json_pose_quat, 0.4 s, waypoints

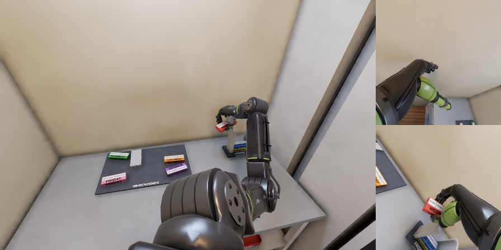R -8 -770 1012, 8 -28 -96, 70 -66 25, 34, tips 15 20 124, 23 68 125, 6 69 125, -10 42 56, -22 42 51. L 432 44 1547, 43 -68 -59, -80 -59 10, 96, tips 15 12 123, 21 -106 124, 4 -106 125, -13 -107 122, -28 -104 102. Base. Head -79 33. Camera 36 -90 1448, 16 -82 -55, -98 -19 0
{"right": {"position": [-0.008, -0.770, 1.012], "rotation": [0.144, 0.912, 0.384, -0.017], "gripper": 0.034, "thumb": [0.015, 0.020, 0.124], "index": [0.023, 0.068, 0.125], "middle": [0.006, 0.069, 0.125], "ring": [-0.010, 0.042, 0.056], "little": [-0.022, 0.042, 0.051]}, "left": {"position": [0.432, 0.044, 1.547], "rotation": [0.242, 0.805, -0.383, 0.383], "gripper": 0.096, "thumb": [0.015, 0.012, 0.123], "index": [0.021, -0.106, 0.124], "middle": [0.004, -0.106, 0.125], "ring": [-0.013, -0.107, 0.122], "little": [-0.028, -0.104, 0.102]}, "base": [0.000, 0.000, 0.000], "head": [-1.379, 0.583]}

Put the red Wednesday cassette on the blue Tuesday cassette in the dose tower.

{"right": {"position": [-0.083, -0.815, 1.016], "rotation": [0.077, 0.969, 0.232, 0.007], "gripper": 0.019, "thumb": [0.019, 0.058, 0.110], "index": [0.021, 0.047, 0.118], "middle": [0.005, 0.051, 0.118], "ring": [-0.011, 0.042, 0.056]}, "left": {"position": [0.432, 0.044, 1.546]}, "head": [-1.378, 0.583]}
